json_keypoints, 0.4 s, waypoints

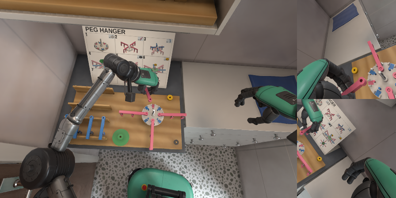R 452 -68 348, -1 -1 -100, 87 50 -2, 40, tips 15 19 124, 23 74 125, 7 74 125, -10 41 66, -22 39 60. L 530 239 191, -1 1 -100, -43 90 2, 7, tips 15 -35 124, 23 -57 125, 5 -56 125, -10 -43 56, -22 -42 51. Base. Camera 256 215 747, 40 2 -92, 18 -98 6
{"right": {"points": [453.4, -67.2, 467.7, 425.9, -83.4, 348.2, 477.9, -53.3, 347.2], "thumb": [15.1, 19.1, 124.4], "index": [23.4, 74.4, 125.5], "middle": [6.7, 74.0, 125.3], "ring": [-10.1, 40.6, 66.3], "little": [-21.8, 38.9, 59.9]}, "left": {"points": [531.8, 237.2, 311.2, 524.6, 250.9, 191.5, 536.1, 226.9, 191.0], "thumb": [15.0, -34.7, 123.8], "index": [22.9, -57.0, 125.3], "middle": [5.4, -55.6, 124.6], "ring": [-10.0, -43.0, 56.1], "little": [-21.8, -42.0, 50.5]}, "base": [0.0, 0.0, 0.000]}

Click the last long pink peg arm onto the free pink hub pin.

{"right": {"points": [453.4, -67.3, 467.7, 426.0, -83.4, 348.2, 477.7, -53.4, 347.2], "thumb": [15.2, 19.0, 124.4], "index": [23.6, 73.8, 125.6], "middle": [6.8, 74.2, 125.3], "ring": [-10.2, 40.9, 66.2], "little": [-21.5, 38.9, 60.0]}, "left": {"points": [533.9, 210.2, 275.9, 530.2, 221.5, 156.1, 533.7, 201.8, 155.8], "thumb": [17.3, -53.7, 116.2], "index": [21.8, -47.8, 121.2], "middle": [6.0, -46.6, 120.5], "ring": [-10.1, -43.2, 56.0], "little": [-21.4, -42.1, 50.5]}}
